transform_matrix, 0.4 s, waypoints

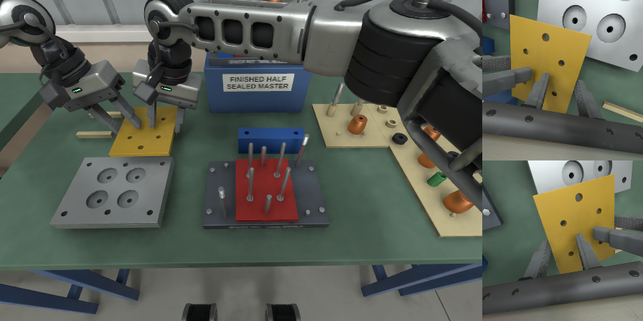R 471 163 95, -1 31 -95, -2 95 31, 42. L 468 248 94, 1 -31 -95, -2 95 -31, 42. Base. Head 0 52. Camera 116 1 420, 62 0 -79, 0 -100 0
right matrix: -1.000 -0.017 -0.006 0.471 -0.018 0.951 0.308 0.163 0.000 0.308 -0.951 0.095; gripper: 0.042
left matrix: -1.000 -0.018 0.009 0.468 -0.020 0.950 -0.312 0.248 -0.003 -0.313 -0.950 0.094; gripper: 0.042
base: 0.000 0.000 0.000
head: 0.001 0.907

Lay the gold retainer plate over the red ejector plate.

right matrix: -1.000 -0.021 -0.008 0.438 -0.022 0.940 0.342 0.103 0.000 0.342 -0.940 0.142; gripper: 0.039
left matrix: -1.000 -0.007 0.007 0.437 -0.009 0.940 -0.341 0.170 -0.004 -0.341 -0.940 0.141; gripper: 0.039
head: 0.000 0.906
